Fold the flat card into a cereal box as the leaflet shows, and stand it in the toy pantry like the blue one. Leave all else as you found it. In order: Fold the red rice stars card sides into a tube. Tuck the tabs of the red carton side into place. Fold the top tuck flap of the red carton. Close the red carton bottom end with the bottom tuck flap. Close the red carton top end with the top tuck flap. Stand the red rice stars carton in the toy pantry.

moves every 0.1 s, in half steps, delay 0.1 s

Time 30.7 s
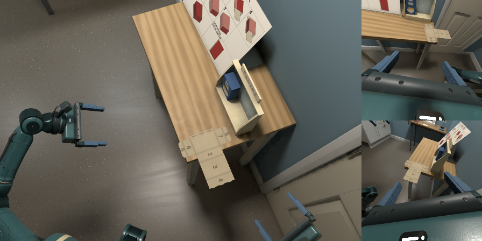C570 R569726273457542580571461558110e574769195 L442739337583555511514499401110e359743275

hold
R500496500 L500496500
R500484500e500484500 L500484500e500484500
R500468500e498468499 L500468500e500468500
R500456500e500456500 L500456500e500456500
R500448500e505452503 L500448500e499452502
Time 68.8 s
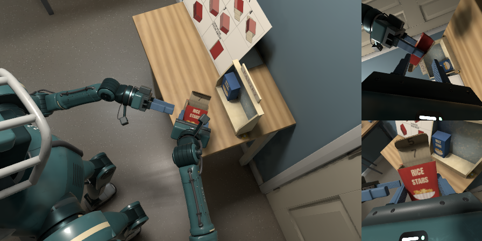C570 R517739346516563576595512471069e518713231 L498734353595514473502586551056e377758365

L550450556457492511500
L552464539458492513500
L546478520462494512500
L528490508477496507500
L509498501492498502500
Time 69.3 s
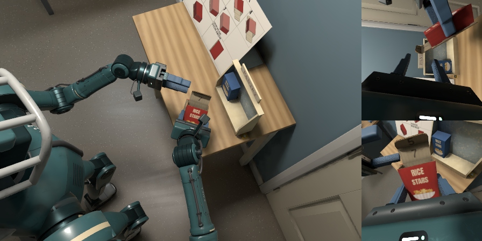C570 R517739346516563576595512471069e518713231 L511722365595514473489599513056e396755367

hold
hold
hold
L517500493492498500488
L533502486484496501478
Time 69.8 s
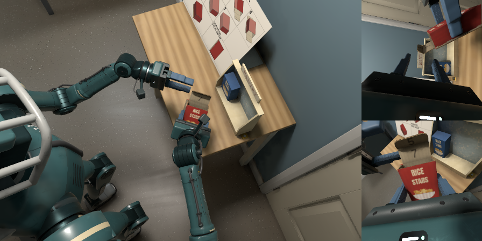C570 R517739346516563576595512471069e518713231 L512722365595514473488599509056e397755367

L546506480482496501500
L549510477486498502479
L537510478
L521510481506500498494
L507506483527502492500
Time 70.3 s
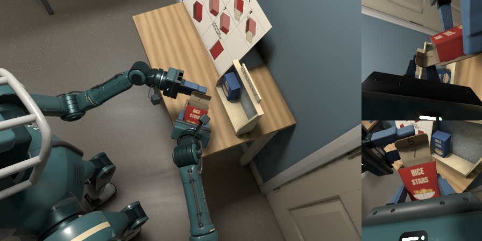C570 R517739346516563576595512471069e518713231 L523724360596512474487599497021e406754361

L497504484548506487496
L495500485566508482500
L494498481577510479495
L494502481583510479500
L494502479585512478496
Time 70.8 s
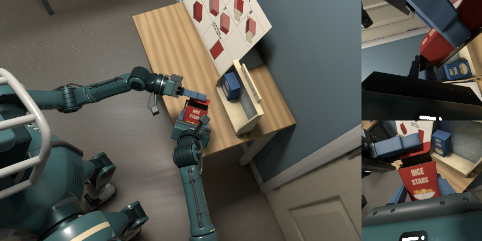C570 R517740346515564576595512471069e518713231 L523724355596511474506582557013e403751370

L494502481585512478500
L494504481582510479500
L495504483562506485500
L495504485536504493500
L495502485506500500500
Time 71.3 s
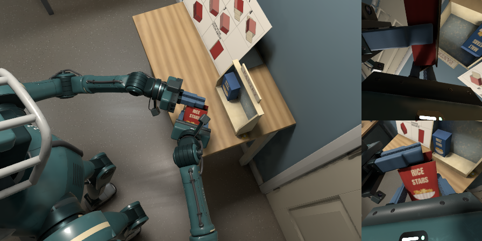C570 R517740346514564576595512472069e518713231 L521724351596511474521533592010e401747379

L497502484483498505505
L497500484469496509500
L498498486464494511500
L497498489465494509500
L497500490471496509500
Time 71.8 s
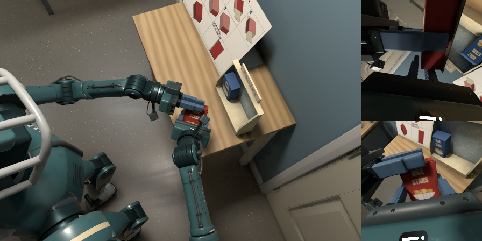C570 R517739346515563576595511471069e518713231 L521723348596511474516554583016e402751372

L498504492481498506500
L498508492489500503500
L498508492494500502503
hold
L499506496498500501495
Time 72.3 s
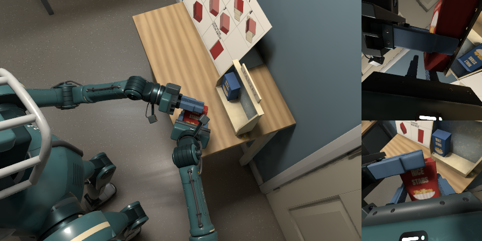C570 R516740346515564575595511471069e518713231 L520724348596511474514561578019e402752370

hold
hold
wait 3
L496496501
L491488511497500503516
L472480523494498502500
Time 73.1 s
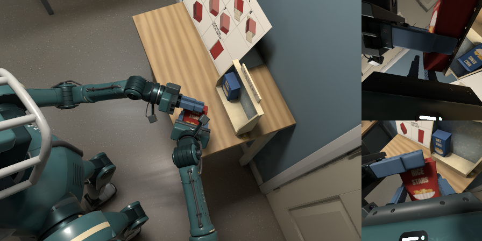C570 R516740346515563576595511471069e518713231 L520723348596511474514561578014e402751371

R502502501500502500500 L451474532490498501500
R507506502503510495500 L437476532487498504500
R514514506507520489500 L432478529485498505500
R526520509512532484500 L436484524485498505500
R533524513514542479500 L447488518486498502500
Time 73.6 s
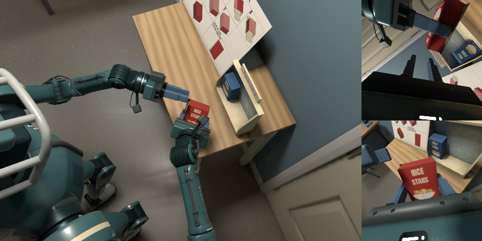C570 R519741347527559576592508461069e516719233 L505717356596512474511569571030e389752376

R540526513516546476500 L464494513490498501500
R541528512518548476500 L480498508494500502500
R543528512518548476500 L490500503
R543530512518546476500 L498498501498500501500
R548532513517544474500
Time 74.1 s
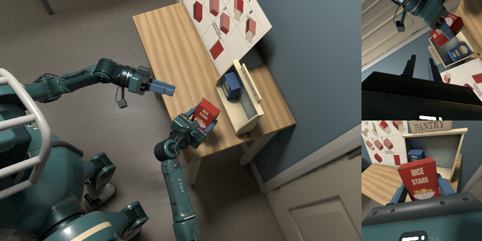C570 R530748351568537563568498427069e505736245 L498716358596512474509574567030e383752377

R555534515517544472500 L500500500
R566534518517542472500
R576536523517538474500
R585530526514526477500
R590524529509516483500
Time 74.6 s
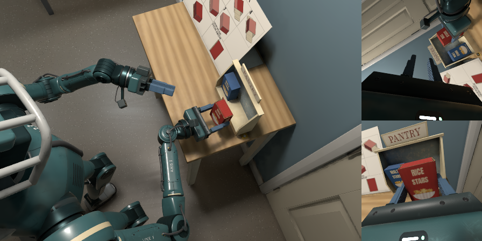C570 R548757356593508536536499407069e495742264 L498716358596512474509574566030e383752377

R574516523
R549508516501502498500
R525502507
hold
hold
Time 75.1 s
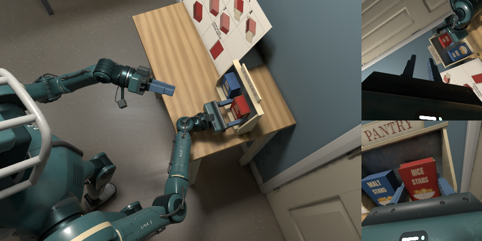C570 R562760361595500532532500405069e495739273 L498716358596512474509575566030e383752377

hold
R500502500
R500506500
R501510502
R501510502
R500510500
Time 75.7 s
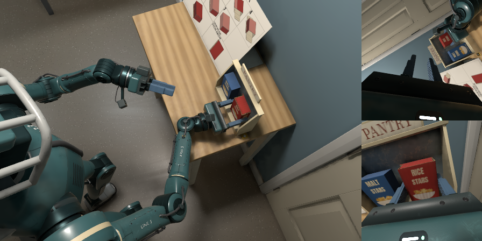C570 R562761361595501531531500405069e494739274 L498716358596512474509574566030e383752377

R500510500
R500512500
R502510499
R500508500
hold
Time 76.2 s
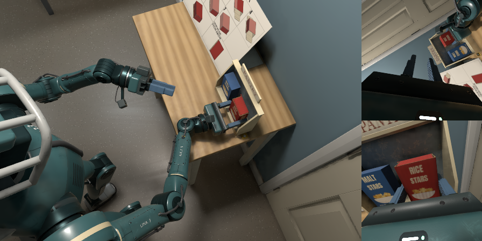C570 R562763361595500532532500405069e493739274 L498716358596512474509574566030e383752377

hold
hold
R502500499500500500514
R502500499500500500512
hold
